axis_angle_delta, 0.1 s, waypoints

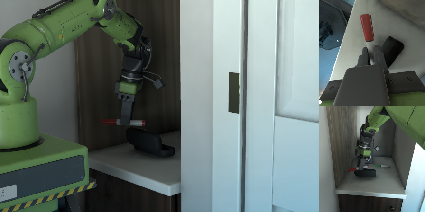R 235 -493 111, 17 7 -98, 60 -80 5, 16. Camera -963 486 451, 72 -67 -19, -68 -73 -1

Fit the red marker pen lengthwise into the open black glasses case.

position: -1.6 -2.4 0.6; rotation: -0.06 -0.02 -1.00 10.0; gripper: 0.8
